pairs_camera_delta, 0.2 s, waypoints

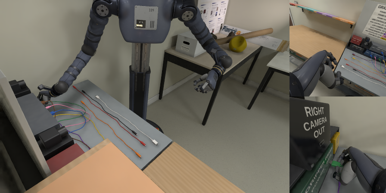R -663 58 1099, -48 85 21, -70 -51 50, 5, tips 17 32 106, 18 60 108, 7 45 63, -10 42 56, -22 42 51. L 261 -47 924, -80 45 40, 8 -58 81, 13, tips 17 -27 107, 17 -67 108, 6 -44 74, -10 -40 66, -21 -39 60. Base. Camera 786, 6 -81 -59

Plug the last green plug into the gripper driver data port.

R: position x=-2 y=+1 z=-3 grip=-5 thumb thumb_x=+1 thumb_y=+6 thumb_z=-3 index index_x=+1 index_y=-7 index_z=-4 middle middle_x=+0 middle_y=-1 middle_z=+0 ring ring_x=+0 ring_y=+0 ring_z=+0 little little_x=+0 little_y=+0 little_z=+0 | L: position x=+0 y=+0 z=+0 grip=+1 thumb thumb_x=+0 thumb_y=+0 thumb_z=+0 index index_x=+0 index_y=+0 index_z=+0 middle middle_x=+0 middle_y=+0 middle_z=+0 ring ring_x=+0 ring_y=+0 ring_z=+0 little little_x=+0 little_y=+0 little_z=+0 | base forward=+0 left=+0 turn_left=+0.0
